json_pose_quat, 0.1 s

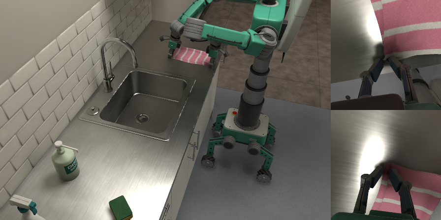R 579 106 15, 21 0 -98, 0 -100 0, 16. L 301 122 12, 7 -1 -100, 0 -100 1, 16. Base. Camera 54 1718 1124, 24 -69 -69, -95 -32 -1
{"right": {"position": [0.579, 0.106, 0.015], "rotation": [0.002, 0.994, 0.002, 0.105], "gripper": 0.016}, "left": {"position": [0.301, 0.122, 0.012], "rotation": [0.005, 0.999, 0.000, 0.035], "gripper": 0.016}, "base": [0.000, 0.000, 0.000]}

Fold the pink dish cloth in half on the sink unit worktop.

{"right": {"position": [0.579, 0.105, 0.020]}, "left": {"position": [0.302, 0.122, 0.017], "rotation": [0.004, 0.999, 0.000, 0.034]}}
